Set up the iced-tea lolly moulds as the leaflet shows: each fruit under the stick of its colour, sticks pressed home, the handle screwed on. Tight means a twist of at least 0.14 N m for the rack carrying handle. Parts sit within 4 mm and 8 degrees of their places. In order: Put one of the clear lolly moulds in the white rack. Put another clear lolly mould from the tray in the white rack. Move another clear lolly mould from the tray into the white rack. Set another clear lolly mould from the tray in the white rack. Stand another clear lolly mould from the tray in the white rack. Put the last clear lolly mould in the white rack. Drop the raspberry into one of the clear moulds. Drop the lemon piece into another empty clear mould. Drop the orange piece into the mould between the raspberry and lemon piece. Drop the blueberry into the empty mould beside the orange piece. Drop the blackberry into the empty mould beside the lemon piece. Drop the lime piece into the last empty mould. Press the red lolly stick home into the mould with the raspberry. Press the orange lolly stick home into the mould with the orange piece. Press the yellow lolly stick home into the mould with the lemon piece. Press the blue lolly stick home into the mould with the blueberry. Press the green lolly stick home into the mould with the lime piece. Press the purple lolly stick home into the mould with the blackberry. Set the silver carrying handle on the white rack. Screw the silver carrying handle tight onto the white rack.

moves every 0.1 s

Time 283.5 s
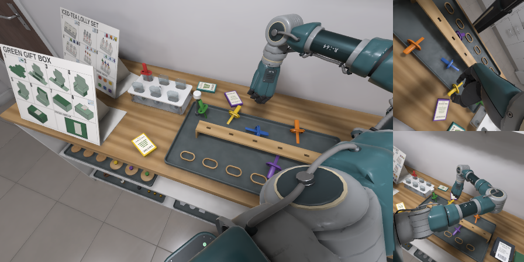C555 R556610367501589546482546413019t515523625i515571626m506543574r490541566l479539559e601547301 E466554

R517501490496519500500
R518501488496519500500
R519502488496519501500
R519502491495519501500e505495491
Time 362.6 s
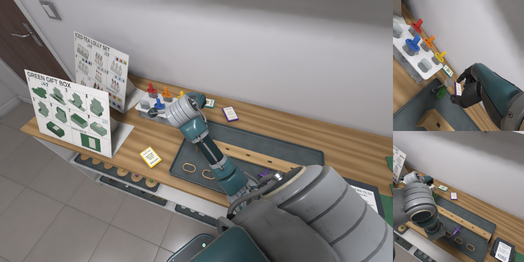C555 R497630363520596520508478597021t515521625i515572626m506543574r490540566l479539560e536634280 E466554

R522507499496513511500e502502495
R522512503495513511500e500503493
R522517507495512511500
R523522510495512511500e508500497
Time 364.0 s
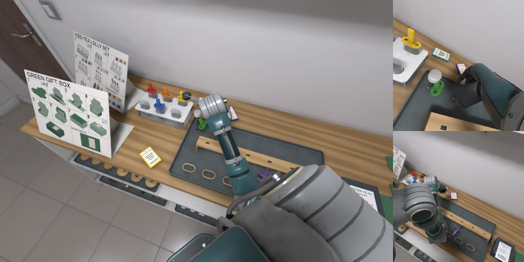C555 R515646369492600505546499589021t515521625i515572626m506543574r490540566l479539560e540634276 E466554

B501501499
R500499499
B501502498
B502502498
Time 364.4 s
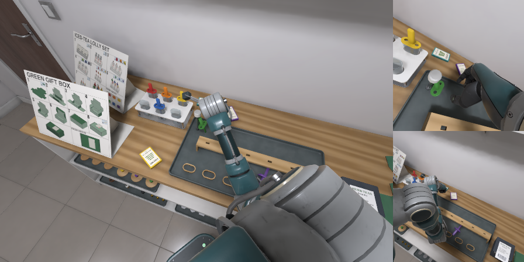C555 R515646369492600505546499589021t515521625i515572626m506543574r490540566l479539560e540634276 E466554

R501499498500499500500 B502503497
B503503497
B503504496
R501499499500499500500 B503505496
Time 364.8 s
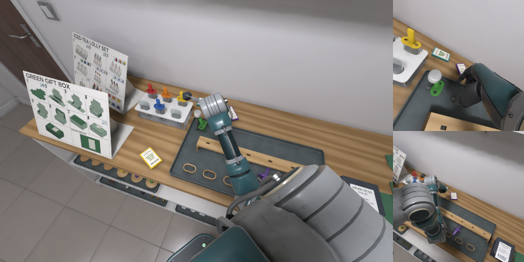C554 R515646369492600505545499589021t515521625i515572626m506543574r490540566l479539560e540634276 E466554

B503505496
R501499498500499500500 B504505495
R501499499 B505505494
R502500500501499500500 B505506494
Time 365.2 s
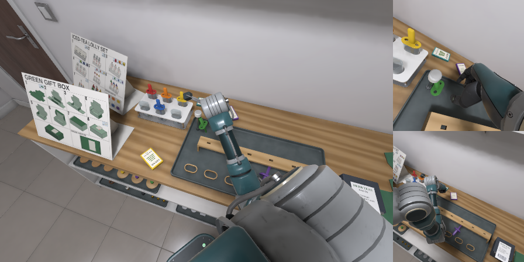C554 R516646369492600505544499590021t515521625i515572626m506543574r490540566l479539560e541634276 E466554

R501499499501498500500 B505507494
R501499498500498500500 B506508493
R501499498 B506508493
R501500499500499500500 B506508493
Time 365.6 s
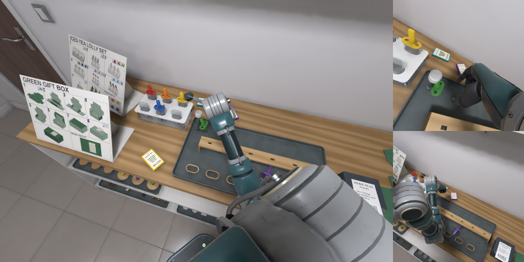C554 R517646370492600505542499591021t515521625i515572626m506543574r490540566l479539560e542634276 E466554

R502500499500498500500 B506508492
R502499499500498500500 B507509491
R502499499500498500500 B507509491
R501499499500498500500 B508510491
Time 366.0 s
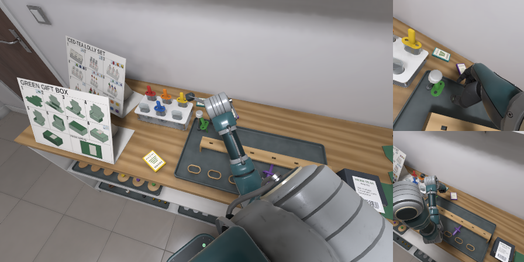C555 R517646370492600504539499592021t515521625i515572626m506543574r490540566l479539560e543634276 E466554

R502499499500498500500 B508510490
R502499499501498500500 B508510490
R502499499501498500500 B508510490
R502499499500498500500 B509511490
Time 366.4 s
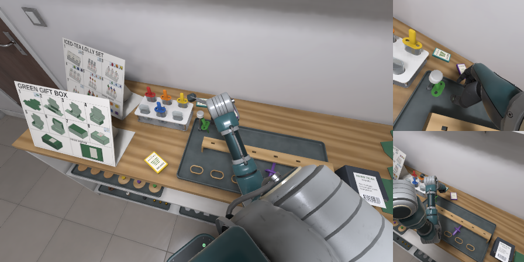C555 R518646370491600504537499593021t515521625i515572626m506543574r490540566l479539560e545634275 E466554

R502499499500498500500 B509512489
R502499499500498500500 B509512489
R502499499500497500500 B509512488
R502499499500497500500 B510512488
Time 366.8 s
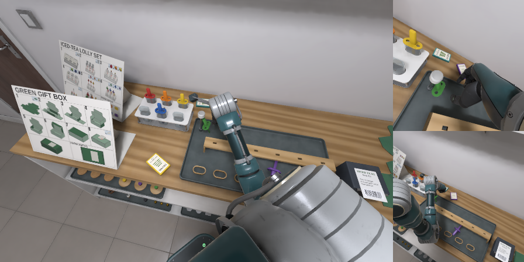C554 R519646370491600504533499594021t515521625i515572626m506543574r490540566l479539560e546633276 E466554

R503500499500498500500 B510513488
R502500499500498500500 B510513488
R502500499500497500500 B510513487
R503499499500497500500 B511513487
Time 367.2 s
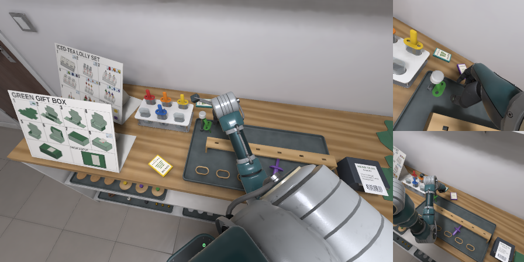C555 R520646370491600503530499595021t515521625i515572626m506543574r490540566l479539560e548633275 E466554

R503499500500497500500 B511513487
R502499500 B511514487
R502499500501498500500 B511514487
R503499499501497500500 B511514487
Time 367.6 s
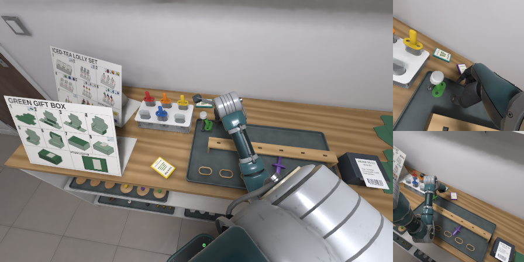C555 R521646371491600503527499596021t515521625i515572626m506543574r490540566l479539560e549633275 E466554

R503499499500497500500 B511514487
R503500500500497500500 B511514486
R502500500500497500500 B511514486
R502499500500497500500 B511514486
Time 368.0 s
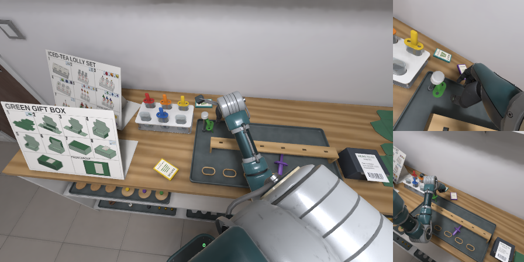C555 R523646371491600503522499598021t515521625i515572626m506543574r490540566l479539560e551632275 E466554

R503499500500497500500 B511515486
R503499499500497500500 B512515486
R503499499500497500500 B512515486
R502499500500497500500 B512514486
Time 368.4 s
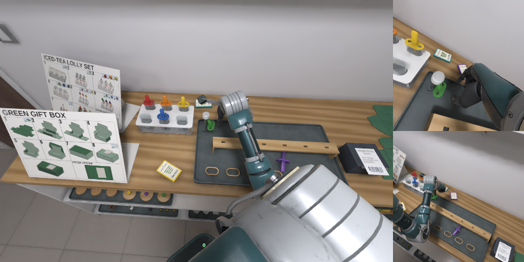C554 R524646372491600502518499598021t515521625i515572626m506543574r490540566l479539560e553632276 E466554

R503500500500497500500 B511514486
R503499500500497500500 B511514486
R503499500501498500500 B511514487
R502499500501498500500 B511514487
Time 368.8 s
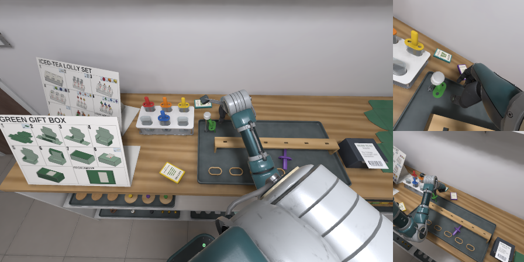C555 R525646372491600502514499599021t515521625i515572626m506543574r490540566l479539560e555631276 E466554

R502500500500497500500 B511515486
R502499500500497500500 B511515486
R502499499500497500500 B511514486
R502499499500497500500 B511513487
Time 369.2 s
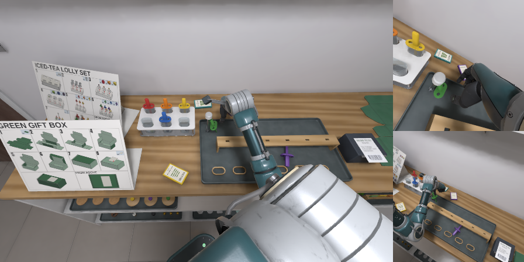C554 R526646373491600502510499600021t515521625i515572626m506543574r490540566l479539560e557630276 E466554

R503499500500497500500 B511514487
R503499501500497500500 B511514487
R502499500 B511514487
R502500500500498500500 B510513487
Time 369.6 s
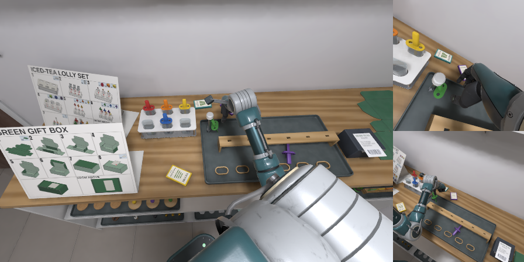C555 R527646373491600501506499600021t515521625i515572626m506543574r490540566l479539560e558630277 E466554

R502500500500497500500 B510513488
R502499500500497500500 B510512488
R502499500501498500500 B510512488
R502499500501498500500 B510512488
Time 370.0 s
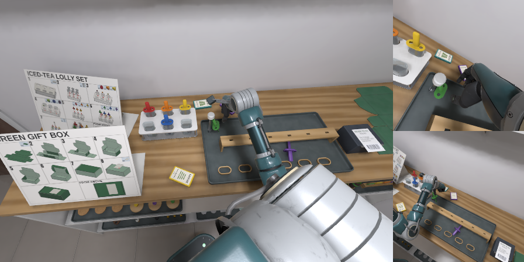C555 R528646374491600501502499600021t515521625i515572626m506543574r490540566l479539560e560629277 E466554

R502499500500498500500 B509512489
R501499500500497500500 B509512489
R501499500 B509511489
R502499499500498500500 B509511489
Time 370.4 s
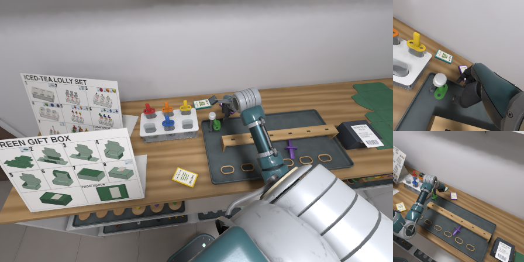C554 R529646374491600501499499600021t515521625i515572626m506543574r490540566l479539560e561628277 E466554

R502499500500498500500 B508511490
R502500500500498500500 B508511491
R501499499500498500500 B508510491
R501499500500498500500 B507509491
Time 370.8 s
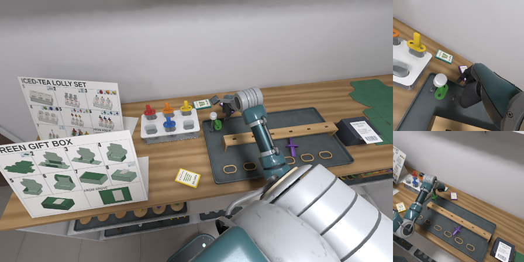C554 R530646375491600500496499600021t515521625i515572626m506543574r490540566l479539560e562628278 E466554

R502499500500498500500 B507509491
R502499500 B507508491
R501499499501499500500 B507508492
R500499500501498500500 B506508493
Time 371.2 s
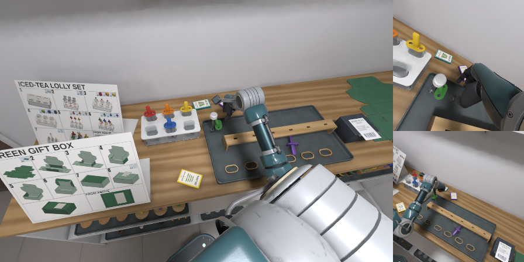C555 R530646375491600500494499600021t515521625i515572626m506543574r490540566l479539560e563627278 E466554

R501499499500498500500 B505508493
R501499499 B505507493
R501499499500499500500 B505506494
R501500500 B505506494
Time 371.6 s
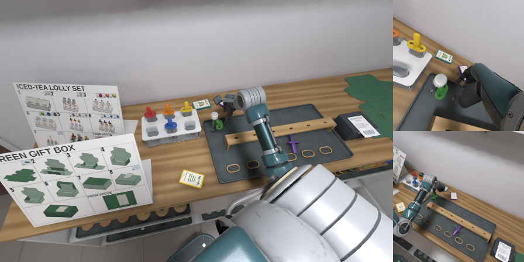C554 R531646376490600500491499600021t515521625i515572626m506543574r490540566l479539560e564627278 E466554

R501500500500499500500 B504506495
R500499499500499500500 B504505495
R500499498 B504504496
R501499499500499500500 B503504496
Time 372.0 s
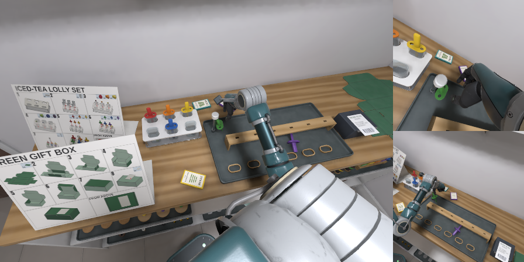C554 R531646376490600500490499600021t515521625i515572626m506543574r490540566l479539560e564627279 E466554

B503504497
R500499499500499500500 B502503497
B502502497
B501502498
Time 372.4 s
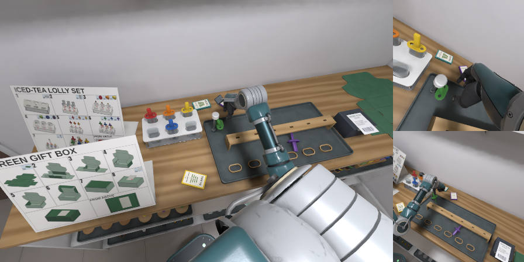C555 R532646376490600499489500599021t515521625i515572626m506543574r490540566l479539560e565626279 E466554

hold
B501501499
hold
R500499499
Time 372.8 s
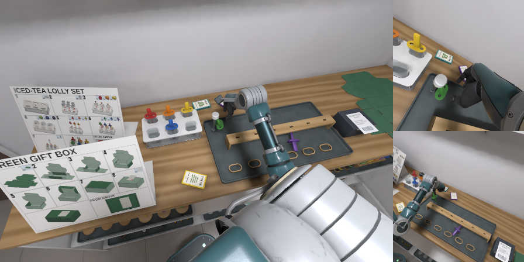C555 R531646376490600499489500599021t515521625i515572626m506543574r490540566l479539560e565626279 E466554

hold
hold
hold
R499502498
R499504497
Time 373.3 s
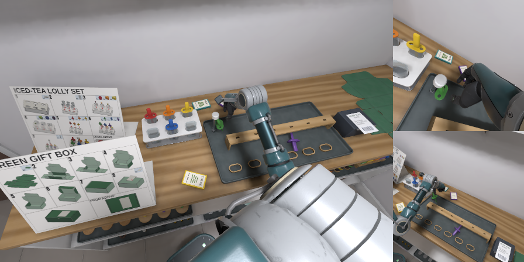C555 R531646376490600499489500599021t515521625i515572626m506543574r490540566l479539560e565626279 E466554

R499508497
R498509497
R497510497
R496509497
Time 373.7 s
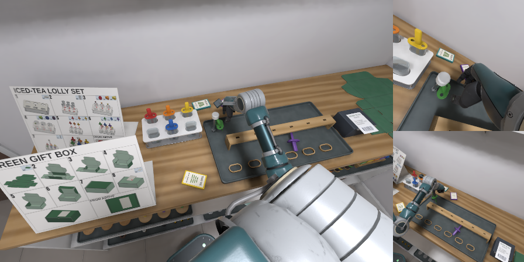C555 R531650375490600499489500599021t515521625i515572626m506543574r490540566l479539560e564627277 E466554

R494509497
R493509497
R491508496
R490506496
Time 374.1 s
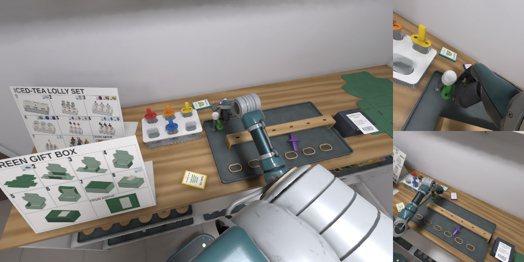C555 R528654375490600499489500599021t515521625i515572626m506543574r490540566l479539560e562628275 E466554

R491504496
R494502497
R497501498
hold
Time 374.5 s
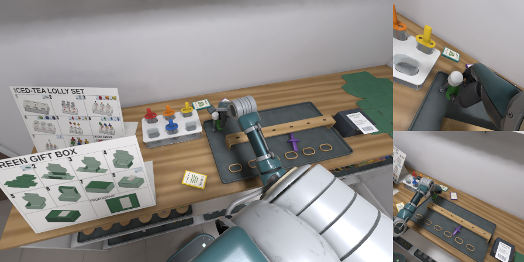C555 R526656374490600499489500599021t515521625i515572626m506543574r490540566l479539560e561629275 E466554

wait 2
R499499499
R498499499
R496500498
R496501498
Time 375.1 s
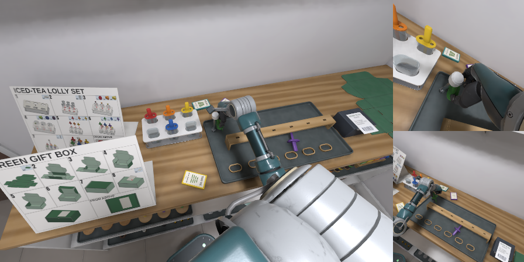C555 R525656374490600499489500599021t515521625i515572626m506543574r490540566l479539560e560629275 E466554

R496500498
hold
hold
hold
Rt500507500i500494500
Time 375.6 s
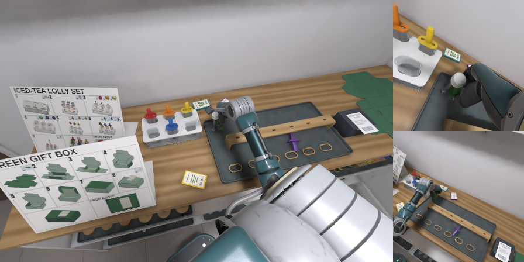C555 R524656374490600499489500599021t515521625i515572626m506543574r490540566l479539560e560630275 E466554

hold
Rt500507500i500494500
Rt500506500i500494500
Rt500505500i500494500
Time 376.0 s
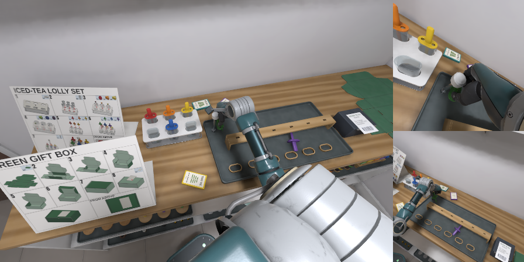C555 R524656374490600499489500599010t515529625i515565626m506543574r490540566l479539560e560630275 E466554

Rt500505500i501493500
Rt500506500i501493500
Rt500505498i501495498
Rt501511496i502489496m500500497r500500497l500501498
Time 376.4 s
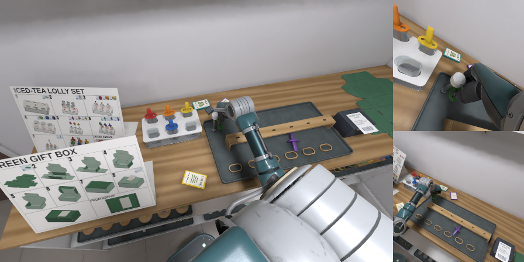C555 R524656374490600499489500599005t515532625i516561627m506543574r490540566l479539560e560630275 E466554

Rt502517493i503483493l501500497
Rt502518494m500500497r500500497l501500497
Ri502483493m500500497r500500497l501500497
Rm500500497r500500497
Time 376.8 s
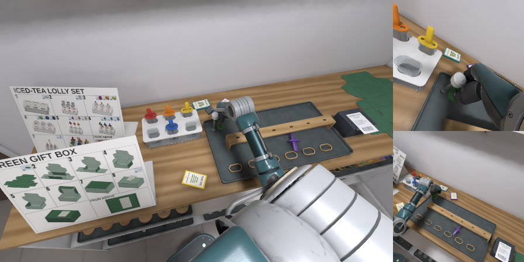C555 R524656374490600499489500599004t515533624i516560625m506544571r490540563l479539556e560630275 E466554

Rt502518494m500500497r500500497l500500498
Ri503483494m500500497r500500497l500500498
R501499499
R504498500m500500497r500501497l500501498
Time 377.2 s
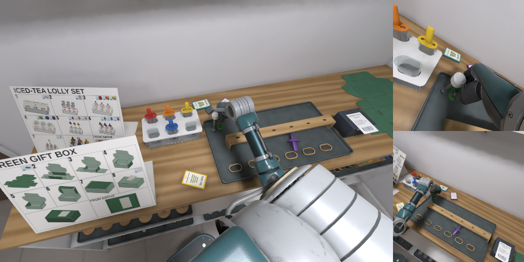C555 R524656374490600499489500599004t515533624i516560625m506544567r490540559l479539554e560630275 E466554

R507496501
R510493501m500500497
R511491500m500501498r500501499l500501499
R511489500
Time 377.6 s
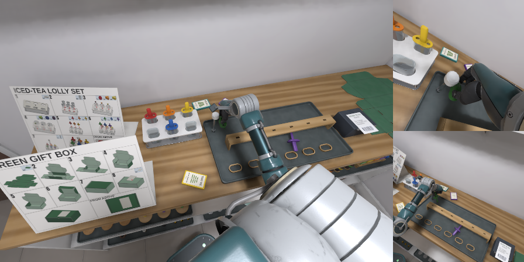C555 R528654375490600499489500599004t515533624i516560625m507544564r490541557l479541552e562628276 E466554

R510488500
R509488500m500500499r499501499l500501499
R508489499
R507487499
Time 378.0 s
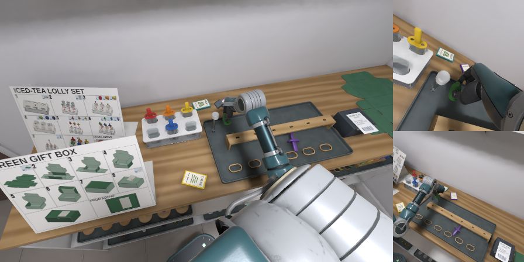C555 R532649375490600499489500599004t515533624i516560625m507545563r490542556l478542551e565627277 E466554

R505486499
R504486499
R503488499
R502490499
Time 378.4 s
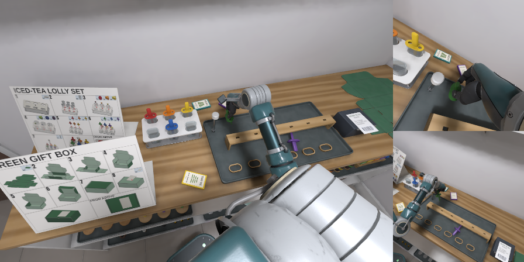C555 R534644375490600499489500599004t515533624i516560625m507545563r490542556l478542551e566626278 E466554

R501492499
hold
hold
hold
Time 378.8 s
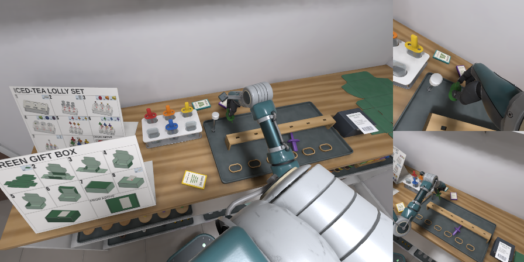C555 R534642375490600499489500599004t515533624i516560625m507545563r490542556l478542551e567625279 E466554

R499489497500498500500
R499477495499496501500
R498464494499494501500
R497458494499493501500
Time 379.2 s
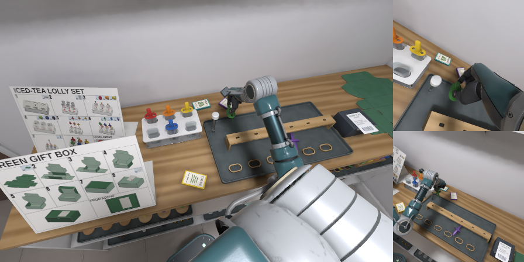C555 R534634374490599498484500599004t515533624i516560625m507545563r490542556l478542551e569623282 E466554

R495457493499492501500
R493461491498491501500
R487469490497488502500
R479477489497485503500
